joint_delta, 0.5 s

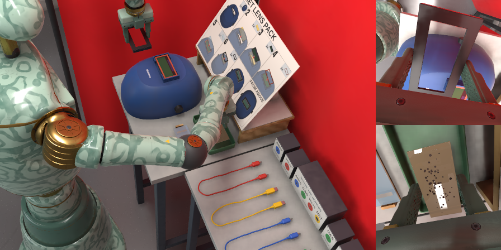R joints 76 33 -87 74 -133 93 119, 550 -229 945, 5 -1 -100, 96 -26 5, 50. L joints 98 35 -99 94 124 -100 -16, 493 172 1074, 1 0 -100, 97 -26 1, 66. Torso joints 416. Base. Camera -110 -893 2249, 36 45 -81, 81 -58 4

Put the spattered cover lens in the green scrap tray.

R457448503423493451502497 L500501500500500500500490 B500500500
